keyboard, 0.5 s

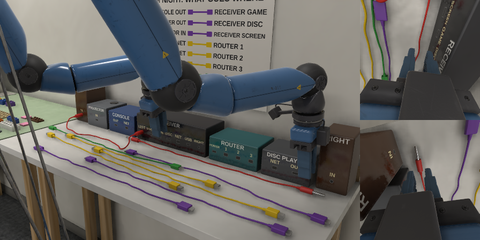R 307 363 783, 10 99 5, -61 10 -79, 21. L -63 354 1059, 10 97 22, 59 -24 77, 22. Base. Camera 426, 0 29 96, 100 0 0

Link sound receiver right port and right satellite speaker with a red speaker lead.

R> d4 f32 w3
